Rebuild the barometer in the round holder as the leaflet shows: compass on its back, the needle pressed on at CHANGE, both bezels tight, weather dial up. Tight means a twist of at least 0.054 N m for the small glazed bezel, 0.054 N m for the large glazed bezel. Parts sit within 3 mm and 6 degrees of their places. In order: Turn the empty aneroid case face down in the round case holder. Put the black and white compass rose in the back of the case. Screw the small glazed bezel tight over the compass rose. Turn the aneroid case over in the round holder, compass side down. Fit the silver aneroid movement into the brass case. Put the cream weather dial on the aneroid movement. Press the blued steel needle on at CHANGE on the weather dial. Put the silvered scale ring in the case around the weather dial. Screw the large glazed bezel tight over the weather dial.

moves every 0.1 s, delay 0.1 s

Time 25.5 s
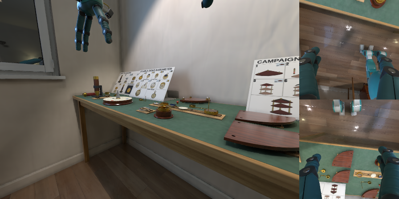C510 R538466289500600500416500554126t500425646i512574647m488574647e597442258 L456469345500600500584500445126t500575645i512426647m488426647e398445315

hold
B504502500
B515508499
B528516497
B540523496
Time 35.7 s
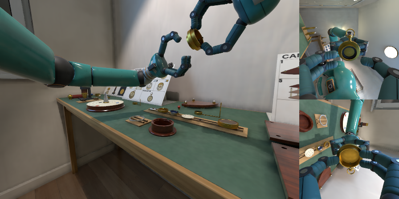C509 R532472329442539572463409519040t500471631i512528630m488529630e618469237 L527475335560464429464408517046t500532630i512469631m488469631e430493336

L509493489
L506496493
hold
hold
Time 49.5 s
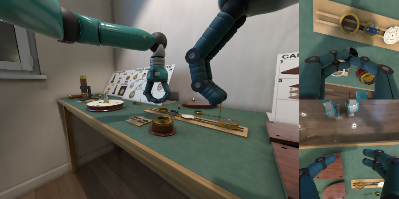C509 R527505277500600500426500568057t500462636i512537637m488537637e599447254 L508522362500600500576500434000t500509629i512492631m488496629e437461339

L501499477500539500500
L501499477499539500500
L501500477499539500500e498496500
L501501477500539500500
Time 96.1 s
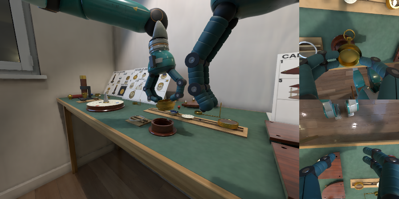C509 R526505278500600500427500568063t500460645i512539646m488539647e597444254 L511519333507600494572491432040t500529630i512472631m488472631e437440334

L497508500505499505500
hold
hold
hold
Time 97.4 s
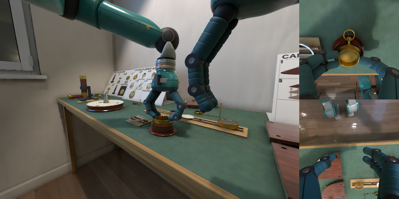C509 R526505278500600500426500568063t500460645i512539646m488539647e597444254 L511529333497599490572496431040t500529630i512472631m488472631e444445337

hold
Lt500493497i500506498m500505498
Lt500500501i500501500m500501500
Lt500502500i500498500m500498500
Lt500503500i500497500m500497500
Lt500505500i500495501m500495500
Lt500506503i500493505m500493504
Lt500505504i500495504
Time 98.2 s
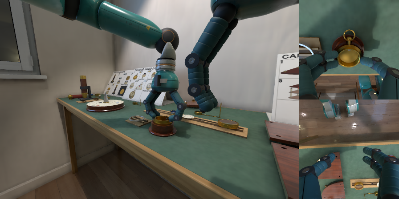C509 R526505278500600500426500568063t500460645i512539646m488539647e597444254 L511530333496599490572496431047t500533631i512469631m488469631e444445337

Li500497503
hold
hold
L500498500
L500495500
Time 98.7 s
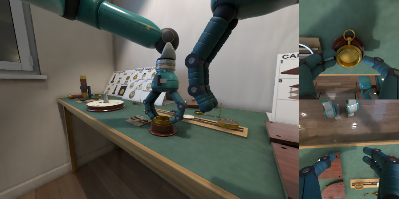C509 R526505278500600500426500568063t500460645i512539646m488539647e597444254 L511530333496599490572496431056t500537635i512464635m488464635e444445337

L500489500502500499500
L500483499506501498500
L500482499507501498500
L500486499506500498500e495489495
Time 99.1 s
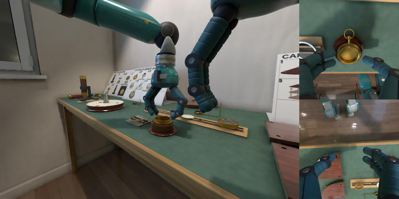C509 R526505278500600500426500568063t500460645i512539646m488539647e597444254 L511524333498600495571498430056t500537634i512464635m488464635e441442336

L500491500504500499500
hold
hold
hold
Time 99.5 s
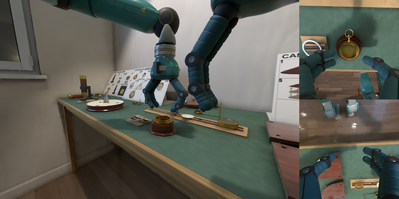C509 R526505278500600500426500568063t500459645i512539646m488539647e597444254 L511521333500600500571500430056t500537634i512464635m488464635e440439335

L502500504500505500500t500490495i500509495m500509495
L504499509500511500500t500487495i500512495m500513495
L508497517500521500500i500511496
L512497524500530500500i500509499m500510499
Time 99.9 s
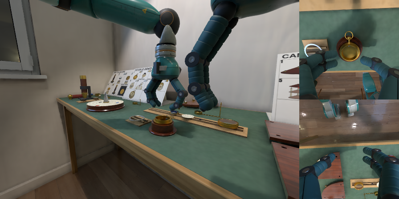C509 R526505278500600500426500568063t500460645i512539646m488539647e597444255 L512520336500600500563500422037t500527630i512473631m488473631e442440335

L514497528500535500500i500511500m500510500
L514498529499537500500t500493500i500505500m500505500e515504503
L514499530500539500500t500495500i500505500m500505500
L515500530500539499500t500497500i500503500m500503500
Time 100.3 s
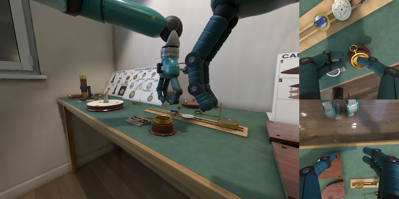C509 R526505278500600500426500568063t500460645i512539646m488539647e597444254 L518519348500600500516500401022t500521630i512482631m488482631e448443337

L514503530500539500500t500498500
L514505530500539500500t500497500
L514507529500537500500t500500499
L513507527501534500500t500498499i500503499m500503499
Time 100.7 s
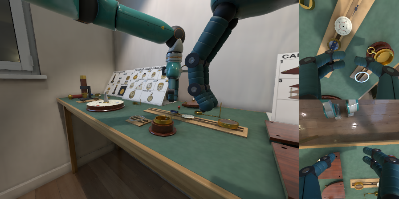C509 R526505278500600500426500568063t500460645i512539646m488539647e597444254 L524521361500600499460499409016t500518630i512485631m488485630e456450339

L510505520501526499500t500499500i500501500m500501500
L506503512500516499500t500497499i500502499m500502499e510503500
L503501506500508500500t500499500i500499500m500499500
hold
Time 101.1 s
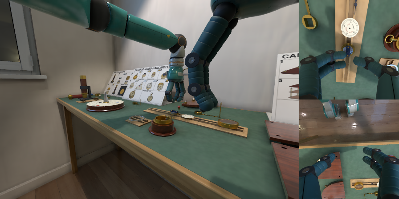C509 R526505278500600500426500568063t500460645i512539646m488539647e597444254 L528523368500600499432500427013t500516629i512487630m488486630e461452339

Lt500500501
hold
L499501500
L499507500
L499514500
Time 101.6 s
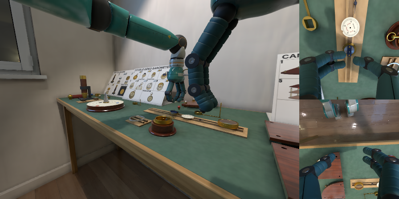C509 R526505278500600500426500568063t500460645i512539646m488539647e597444254 L528523369500600500431500427014t500516629i512486630m488485630e461453339

L499520501
L499522501500501500500
L500517501
L500511500
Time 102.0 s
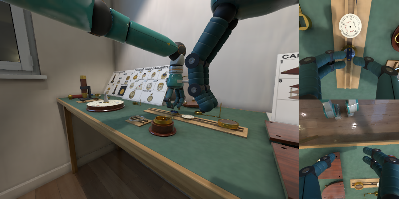C509 R526505278500600500426500568063t500460645i512539646m488539647e597444254 L527532369500600500431499428014t500516629i512486630m488485630e462457339

L500505500
hold
hold
Lt500495500i500504500m500504500
Li500505500
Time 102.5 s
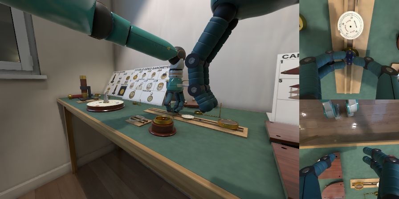C509 R526505278500600500426500568063t500460645i512539646m488539647e597444254 L527533369500600500431500428014t500516629i512486630m488485630e462457340

Lt500495500m500504500
Lt500501500i500501500m500504500
Lt500500499i500501499m500501500
Lt500497498i500503498m500502499
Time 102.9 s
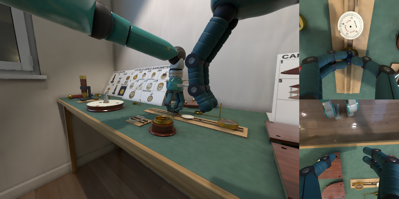C509 R526505278500600500426500568063t500459645i512539646m488539647e597444254 L527533369500600500431500428008t500513630i512488631m488489631e462457340

Lm500501499
hold
hold
L500495500m500502499
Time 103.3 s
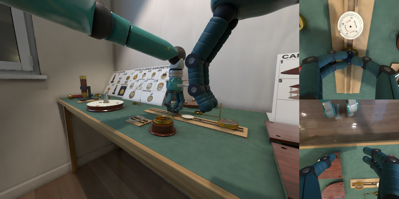C509 R526505278500600500426500568063t500460645i512539646m488539647e597444254 L527533369500600500431500428007t500513629i512489630m488489630e462457340

L499488498
L496479490t500497498i500503499
L491474481500499500500
L486477470t500495497i500504499m500503498
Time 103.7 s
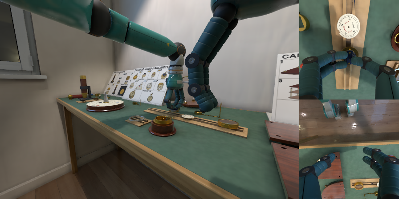C509 R526505278500600500426500568063t500459645i512539646m488539647e597444254 L526527366500600500431500428006t500512629i512489630m488489630e457453339

L482484461500499500500m500504498e471482496
L480491457t500495497i500504498e473483495
L479495456500499500500t500494497i500505498m500505498
L480499457
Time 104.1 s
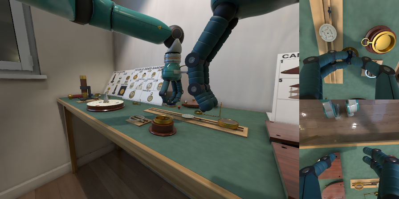C509 R526505278500600500426500568063t500459645i512539646m488539647e597444254 L518521349500600501432501427005t500512629i512490631m488489630e445445337

L481502461499499500500m500505497
L486502471
L492502481
L497501491t500494496i500505497m500505498
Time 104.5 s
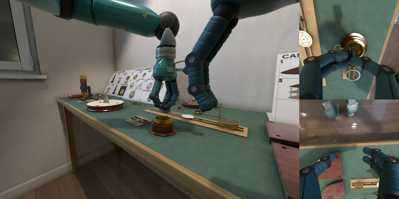C509 R526505278500600500426500568063t500459645i512539646m488539647e597444254 L511521335501600501433501426000t500509628i512492630m488492629e439445336

L499501497t500497499i500503499m500503500
Lt500501503i500501502m500500503
Lt500503503i500498502m500497502
L500501500500499500500t500502502i500499501m500499501
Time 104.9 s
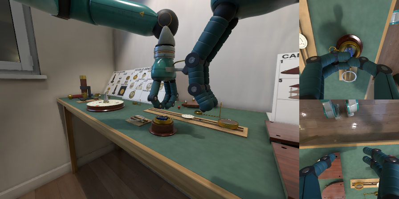C509 R526505278500600500426500568063t500460645i512539646m488539647e597444254 L511522333500600500433500426000t500506628i512495630m488494629e439445336

L499504500499497498500t500503500i500497500m500497500
L499509500499494496500t500505500i500494500m500495500
L498513500498493495500t500508501i500492501m500493501
L498515500498493495500m500494501
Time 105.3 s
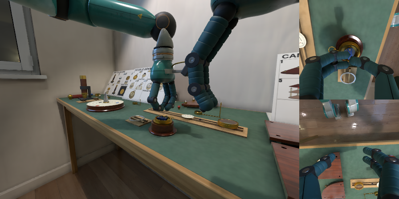C509 R526505278500600500426500568063t500459645i512539646m488539647e597444254 L510524333504600499437502422004t500511629i512491630m488490630e436447336

L499512500499496496500i500496500
L500508500m500498500
L500504500
hold
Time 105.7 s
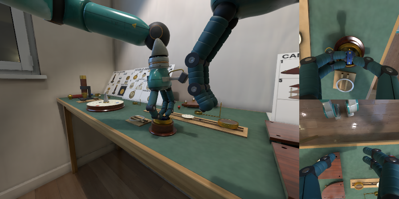C509 R526505278500600500426500568063t500459645i512539646m488539647e597444254 L510529333509600498441504419013t500516630i512486631m488486630e434449336

hold
Lt500495500i500504500m500503501
Lt500494500i500505500m500504501
hold
Lt500496500i500505500m500505500
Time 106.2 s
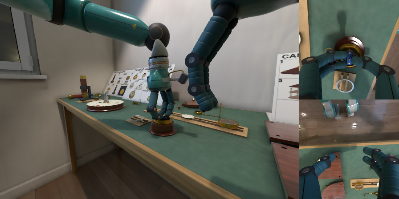C509 R526505278500600500426500568063t500459645i512539646m488539647e597444254 L510529333509600498441504419007t500512630i512488631m488488631e434449337

Lt500500499i500501500m500501500
Lt500497497i500503498m500502498
Lt500495495i500505496m500504497
Lt500494496i500505497
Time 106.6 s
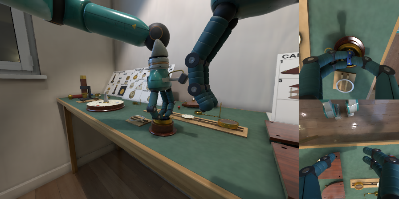C509 R526505278500600500426500568063t500460645i512539646m488539647e597444254 L510529333509600498441503419006t500512630i512489631m488489630e434449337

L500499500t500493496m500505498
L500497500e502496499
L501494501501503503500
L502492500502506505500
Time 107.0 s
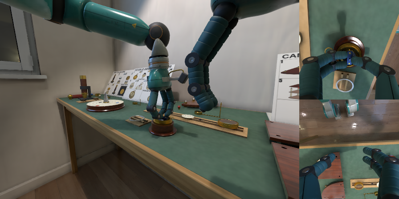C509 R526505278500600500426500568063t500459645i512539646m488539647e597444254 L510528333507600498440503420006t500512630i512489630m488489630e435447336

L502492500502508505500
L501493500501507505500
hold
L500499500500501501500
